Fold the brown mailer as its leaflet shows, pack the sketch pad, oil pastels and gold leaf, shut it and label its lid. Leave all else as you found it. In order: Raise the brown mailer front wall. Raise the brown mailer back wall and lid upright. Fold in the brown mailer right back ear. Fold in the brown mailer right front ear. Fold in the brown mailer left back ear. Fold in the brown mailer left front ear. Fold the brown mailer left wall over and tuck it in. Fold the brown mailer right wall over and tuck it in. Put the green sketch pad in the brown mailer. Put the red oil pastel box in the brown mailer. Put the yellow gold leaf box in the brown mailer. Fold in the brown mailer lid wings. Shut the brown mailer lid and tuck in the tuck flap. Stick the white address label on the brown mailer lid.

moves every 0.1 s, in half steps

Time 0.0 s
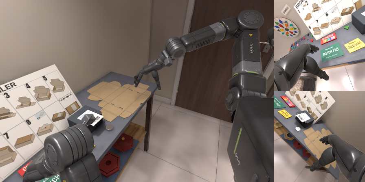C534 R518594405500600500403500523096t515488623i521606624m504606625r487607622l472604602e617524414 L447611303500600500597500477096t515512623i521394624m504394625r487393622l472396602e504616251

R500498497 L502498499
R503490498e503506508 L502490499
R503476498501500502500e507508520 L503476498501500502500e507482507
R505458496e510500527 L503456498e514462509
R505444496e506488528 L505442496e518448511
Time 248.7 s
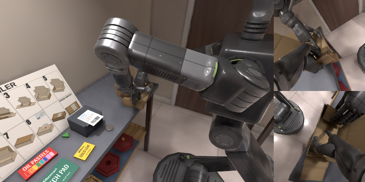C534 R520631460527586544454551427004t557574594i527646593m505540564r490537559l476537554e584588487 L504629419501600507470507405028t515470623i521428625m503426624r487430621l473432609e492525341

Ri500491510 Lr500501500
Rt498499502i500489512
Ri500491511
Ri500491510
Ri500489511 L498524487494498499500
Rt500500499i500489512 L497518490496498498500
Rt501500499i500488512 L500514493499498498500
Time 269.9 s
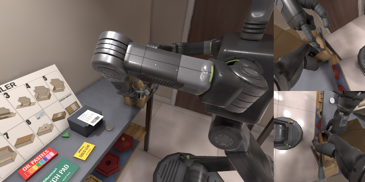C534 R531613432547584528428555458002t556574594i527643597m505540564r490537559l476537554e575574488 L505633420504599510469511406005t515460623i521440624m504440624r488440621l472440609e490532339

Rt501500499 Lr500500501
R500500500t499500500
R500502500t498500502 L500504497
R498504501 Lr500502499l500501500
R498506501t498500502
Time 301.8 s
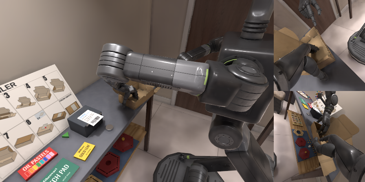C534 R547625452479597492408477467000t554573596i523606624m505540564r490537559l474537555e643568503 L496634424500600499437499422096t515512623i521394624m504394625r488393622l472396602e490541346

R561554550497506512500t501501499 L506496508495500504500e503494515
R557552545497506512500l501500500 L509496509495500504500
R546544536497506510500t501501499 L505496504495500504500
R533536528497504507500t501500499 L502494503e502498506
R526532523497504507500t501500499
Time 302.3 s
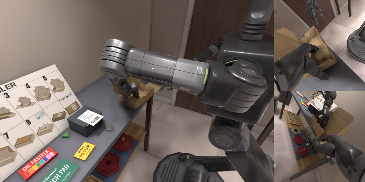C534 R558636462470595491409469472000t556574594i523606624m505540564r490537559l476537555e656560501 L497633426497600496437495423096t515512623i521394624m504394625r488393622l472396602e491539349

R522534521499506506500t501500499l501500500 L502502499
R522544514498510504500t501500499e519524486 L502502499
R516550508498514504500t501500499 L502504499
R513556508499516506500t500500501 L502504499
R515568511500520507500t498500502 L499506498
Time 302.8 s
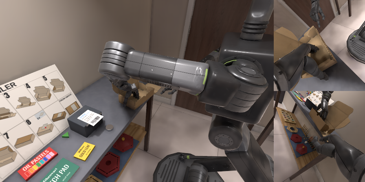C534 R562647466465593493408464481000t557574594i523606624m505540564r490537559l476537555e661567497 L497634426497600496437495423096t515512623i521394624m504394625r488393622l472396602e490540349

R518576511500522507500 L499506498
R520568510499520506500t498499501 L500508497
R516550508501516504500t499499501 L500508497
R508526504
R503510500500504500500 L500506497m500499501
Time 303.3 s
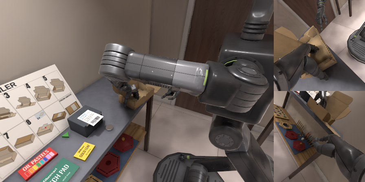C534 R565660468461592497408461493000t554573596i523606624m505540564r490537559l476537555e671584482 L497635426497600497437496422096t515512623i521394624m504394625r488393622l472396602e490542349

Rt500500499
Rt501501499
Lm501498500
Rt501501499
Rt501500499
R496498498t501500499 Lm500497500
Rt501500499 Lm500497501
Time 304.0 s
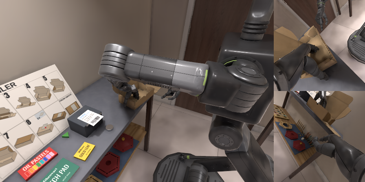C534 R565660468461592497408461493000t556574594i523606624m505540564r490537559l476537555e671584482 L497635426497600497437496422096t515512623i521394624m504395625r488393622l472396602e490542349

R496498498t501500499
Rt501500499
Rt500500501 Lm500496500
Rt498500502
hold
Rt498499501
Rt499499501i500507497
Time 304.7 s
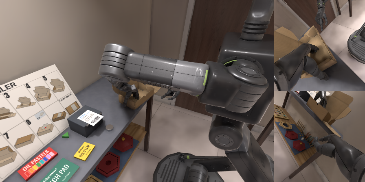C534 R565660468461592497408461493000t555574595i523606624m505540564r490537559l476537555e671584483 L497635426497600498437496422096t515512623i521394624m504395626r488393622l472396602e490542349

Ri501507497 Lm500495499
Ri501507497
Ri501506497
Rt501501499i501506497
Ri501506497 Lm500498500
Ri501506497
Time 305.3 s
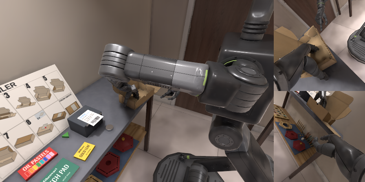C534 R565660468461592497408461493000t555574595i524614621m505540564r490537559l476537555e671584483 L497635426497600497437496422096t515512623i521394624m504392625r488393622l472396602e490542349

Rt501500499i501506497
Rt501500499i500506496 Lm500499501
Rt501500499i500506496
Rt501500499i500506496
Lm500499500
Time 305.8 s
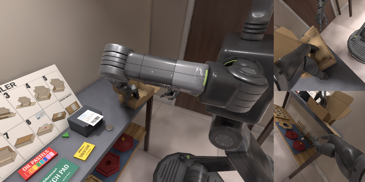C534 R565660468461592497408461493000t557574593i524621617m505540564r490537559l476537555e671584483 L497635426497600497437496422096t515512623i521394624m504393625r488393622l472396602e490542349

Ri501506496
Rt498500502i501506496 Lm500499500
Ri501506496 Lm500500501
Ri501506496
Rt498499501i500506496
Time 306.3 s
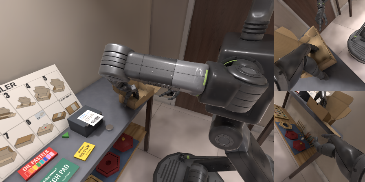C534 R565660468461592497408461493000t555574595i525629612m505540564r490537559l476537555e671584483 L497635426497600497437496422096t515512623i521394624m504393625r488393622l472396602e490542349

Rt499499501i500505495
Ri500505495 Lm500501500
Rt501500500i501507493
Ri501509491
Rt501501499i501509491
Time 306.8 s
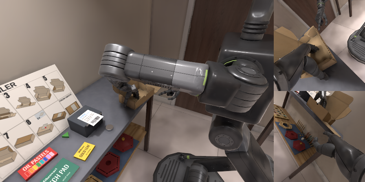C534 R565660468461592497408461493002t554573596i526640601m505540564r490537559l476537555e671584483 L497635427497600497437496422096t515512623i521394624m504393625r488393622l472396602e490542349

hold
Rt501500499
Rt501500499
Rt501500499
hold
Rt501500499
Lm500502501
Rt501501499
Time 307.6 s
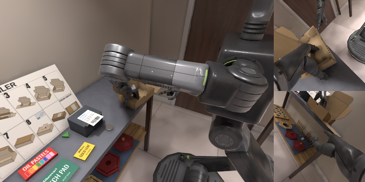C534 R565660468461592497408461493003t557574593i527644597m505540564r490537559l476537555e671584483 L497635426497600497437496422096t515512623i521394624m504393625r488393622l472396602e490542349

Rt500501500
Rt498500502
hold
Rt498499502
hold
Lm501502501
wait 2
Rt501500499 Lm500503501
hold
Rt501500499
Rt501500499
hold
Rt501500499
Rt501501499
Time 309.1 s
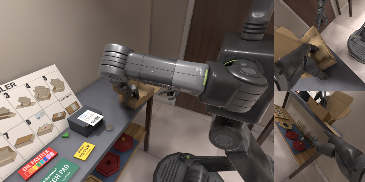C534 R565660468461592497408461493003t556574594i527644597m505540564r490537559l476537555e671584483 L497635427497600497437496422096t515512623i521394624m504393625r488393622l472396602e490542349

Lm501503502
hold
Rt498499502
Lm500503501
hold
Rt499500501
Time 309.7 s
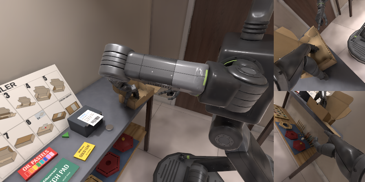C534 R565660468461592497408461493003t554574596i527644597m505540564r490537559l476537555e671584483 L497635427498600498437497422096t515512623i521394624m504394625r488393622l472396602e490542349

Lm500503500
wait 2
Rt501500499
hold
Rt501500499
Rt501500499
Rt501500499
hold
Rt501500499
Re504506492
Rt501501499
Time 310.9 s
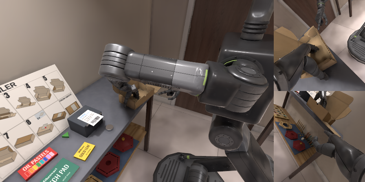C534 R565660468461592497408461493003t557574593i527644597m505540564r490537559l476537555e671585482 L497635427498600497437496422096t515512623i521394624m504393625r488393622l472396602e490542349

Rt500501500e508510487
Rt498500502
Rt498499502
Rt498499502e506506491
hold
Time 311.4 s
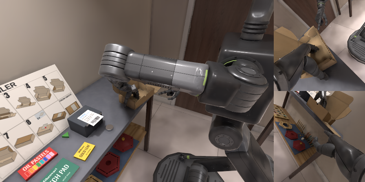C534 R565660468461592497408461493003t555574595i527644597m505540564r490537559l476537555e672586481 L497635427498600497437496422096t515512623i521394624m504394625r488393622l472396602e490542349

hold
Re504506492
hold
Rt501500499 Lm501503502
Re505508489
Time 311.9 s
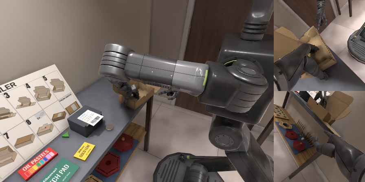C534 R565660468461592497408461493003t555574595i527644597m505540564r490537559l476537555e673587479 L497635427497600497437496422096t515512623i521394624m504393626r488393622l472396602e490542349

Rt501500499
Rt501500499
Re505510486
R494498499t501500499
R487498499 Lm500503500
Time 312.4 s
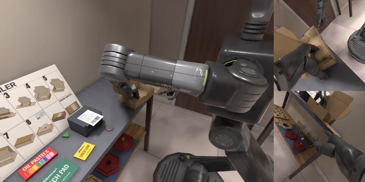C534 R564660468461592497408461493003t556574594i527644597m505540564r490537559l476537555e674590476 L497635427498600498437497422096t515512623i521394624m504394626r488393622l472396602e490542349

R481496501t501501499
R477496502t500501500
R472496503t498500502
R471496504t498499502
R477488502t498499502
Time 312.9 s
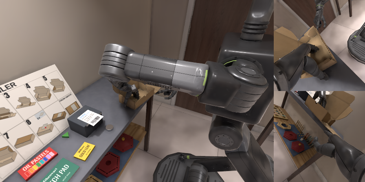C534 R558659469461592497408461493003t555574595i527644597m505540564r490537559l476537555e671593476 L497635427497600497437496422096t515512623i521394624m504393625r488393622l472396602e490542349

R490480500
R497472502502496499500
R500468507501490494500
R497462510501486494500t500500499i501502496 Lm501504501
R495460511501484492500t501500499i500504494
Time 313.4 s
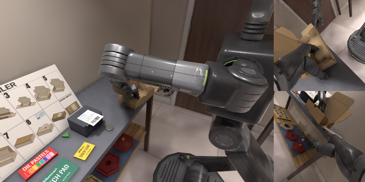C534 R558653470464593495408464487003t554574595i528643597m505540564r490537559l476537555e669587483 L497635427497600497437496422096t515512623i521394624m504394625r488393622l472396602e490542349

R493462507501484492500i500504494
R492462506501482492500t501500499i499504495
R488462501500482493500t501500499i498502498
R487462502503482493500i498500500
R486466501503484493500t501501499i499500501
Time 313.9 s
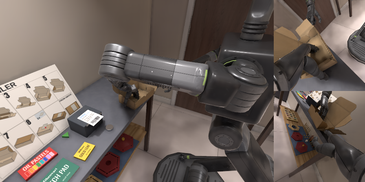C534 R556645471472596492408471473003t556574594i525643597m505540564r490537559l476537555e660572496 L497635427497600497437496422096t515512623i521394624m505394625r488393622l472396602e490542349

R487470499503484493500i500500501
R484472495501484492500t501501499i502501500e478488514 Lm500502502
R481472491503484493500t500500501i504502497
R482478489501486494500t498499502i506504495 Lm499501501
R487484489500488497500t498499502i506504495
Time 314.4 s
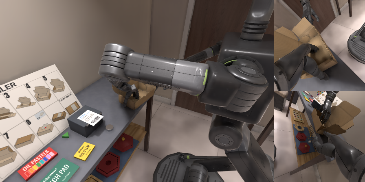C534 R553640471479597491410477462001t555574595i527641600m505540564r490537559l476537555e655569499 L497635427498600498437497422096t515512623i521394624m505395626r488393622l472396602e490542349

R491490491500492497500t498499502i505504495
Ri503504494 Lm499500501
Ri500504494
Ri498505494 Lm499498500
Rt501500499i496505494
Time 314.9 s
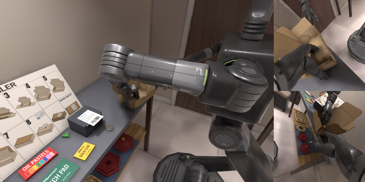C534 R552639470480598491411478459002t554574596i528641600m505540564r490537559l476537555e654570499 L497635426498600498437497423096t515512623i521394624m504396626r488393622l472396602e490542349

Ri495505494 Lm499497500
Rt501500499i496504494 Lm499497500
Rt501500499i499504494
Ri504504494 Lm499496500
Rt501500499i508504495
Ri512504495 Lm499496500
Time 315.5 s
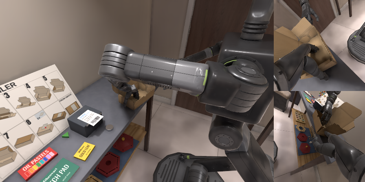C534 R552639470480598491411478459003t556574594i524643598m505540564r490537559l476537555e654570499 L497635426498600497437496422096t515512623i521394624m504395625r488393622l472396602e490542349

Rt501501499i512503495 Lm499495500
R500498497i511503494
Ri506503494 Lm498495500
Rt498499502i500504494 Lt501500500
Rt498499502i492503496
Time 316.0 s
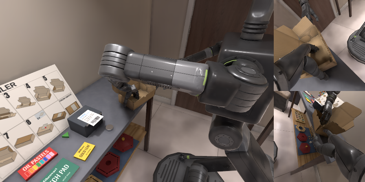C534 R552639470480598491411478460002t556575594i533644595m505540564r490537559l476537555e654570499 L497635426498600497437496423096t515512623i521394624m504393625r488393622l472396602e490542349

Ri489502498
Rt499500501i488501500
Ri490497504
Ri497497504 Lm499498500
Rt500500499i506497504
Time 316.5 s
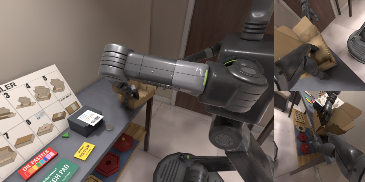C534 R552639470480597491411478459002t554574596i517642598m505540564r490537559l476537555e654570499 L497635426498600497437496422096t515512623i521394624m503392625r488393622l472396602e490542349

Rt501500499i512500500
Ri512504495 Lm500499500
Rt501500499i512503495
Rt501500499i511503494 Lm500499500
Rt501500499i507503494
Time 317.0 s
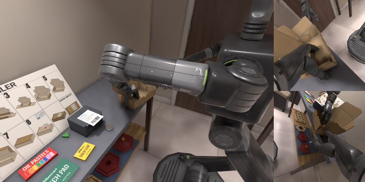C534 R552639470480598491411478460002t555574594i532642598m505540564r490537559l476537555e654570499 L497635426498600497437496422096t515512623i521394624m504393625r488393622l472396602e490542349

Ri500506493 Lm499499500
Rt501500499i493506493
Ri489503497 Lm499500500
Rt501501499i488501499 Lm500500501
Rt500501500i489496504 Lt499500500
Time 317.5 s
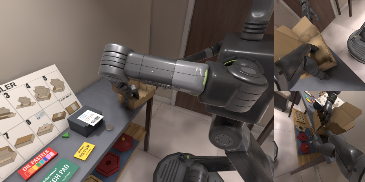C534 R552639470480598491411478459003t557574593i523645595m505540564r490537559l476537555e654570499 L497635426498600497437496422096t515512623i521394624m503393625r488393622l472396602e490542349

Rt498500502i496496505
Ri505496506
Rt498499502i511497505
Ri512501499 Lm500501501
Ri512504495 Lt501500500
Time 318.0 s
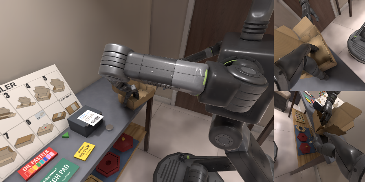C534 R552639470480597491411478460000t555574595i525638603m505540564r490537559l476537555e654570499 L497635426498600497437496422096t515512623i521394624m504393625r488393622l472396602e490542349

Ri511504495
Ri507504495
Rt501500499i499504494 Lt500499500
Ri491505494
Rt501500499i489505494
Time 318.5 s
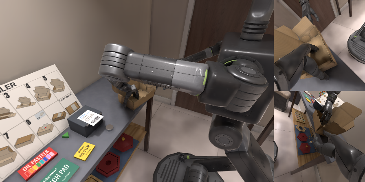C534 R552639470480598491411478460002t555574595i530641600m505540564r490537559l476537555e654570499 L497635427498600498437497422096t515512623i521394624m504393625r488393622l472396602e490542349

Rt501500499i489505494 Lm500501500
Ri491504494 Lt500501500
Rt501500499i497504494
Rt501501499i506504495
Ri512504495
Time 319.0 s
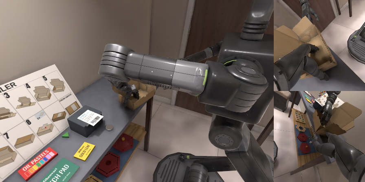C534 R552639470480598491411478459003t556574594i518644597m505540564r490537559l476537555e654570499 L497635427498600497437496422096t515513622i521394624m504393625r488393622l472396602e490542349

Ri512504495 Lt500499501
Rt498499502i512503495 Lm500501501
Ri512503494
hold
Rt499500501i504503494 Lt500497500m499502501
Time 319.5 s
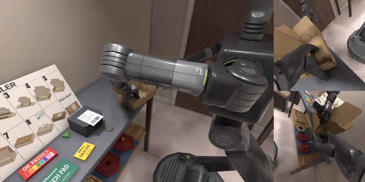C534 R552639470480598491411478460004t555574595i534646593m505540564r490537559l476537555e654570499 L497635426498600497437496423096t515514622i521394624m505393625r488393622l472396602e490542349

Ri497504494 Lt501497501
Ri490505493
Ri489505493 Lt501498500
Rt501500499i489504493 Lm499502501
Ri492503495 Lt500497500
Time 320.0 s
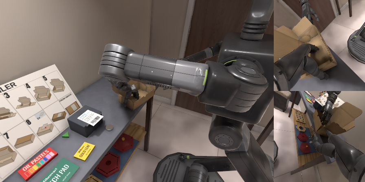C534 R552639470480598491411478459005t555574596i522648590m505540564r490537559l476537555e654570499 L497635427498600497437496422096t516510623i521394624m503393625r488393622l472396602e490542349

Rt501500499i499502496 Lt500497501
Rt501500499i508501498 Lt499501500
Rt501500499i511497504 Lt499502500m501502501
Rt501500499i511491511
Ri510490511 Lt500501499
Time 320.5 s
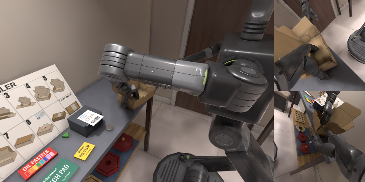C534 R552638470479597491411477460004t556574594i526646593m505540564r490537559l476537555e654570499 L497635427498600497437496422096t515512623i521394624m504394625r488393622l472396602e490542349

Rt501501499i510491510
Rt500501500i510493508 Lt501499500m501502501
Rt498500502i507494507 Lt501497501
Rt498499502i502493507 Lt501496502
Rt498499502i498498502 Lt501495502
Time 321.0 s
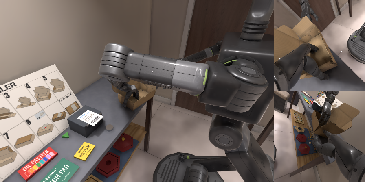C534 R551638470478597490411476461002t556575594i532643597m505540564r490537559l476537555e654570499 L497635427498600497437497422096t515511622i521394624m505394625r488393622l472396602e490542349

Ri494502497 Lt501495502m499501501
Ri491502497 Lt501496501
Ri489500498 Lt500497500
Ri490498502 Lt500499500
Rt501500499i496496505 Lt500500499
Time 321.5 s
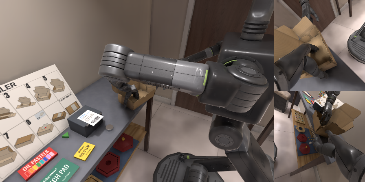C534 R552638470479597490412476459004t554574596i521645594m505540564r490537559l476537555e654570499 L497635426498600498437497422096t516507624i521394624m504393626r488393622l472396602e490542349

Ri504494508
Rt501500499i511492509
Rt501500499i511492509
Ri510491509 Lm500501500
Rt501500499i510491508
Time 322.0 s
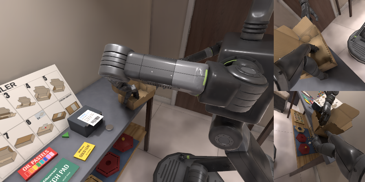C534 R551638471478597490411476461003t556574594i525643597m505540564r490537559l476537555e654570499 L497635427498600498437497422096t516508623i521394624m504394626r488393622l472396602e490542349

Ri510492508
Rt501501499i510493507
Rt500501500i509494506
Rt498500502i507496503
Rt498499502i504500499
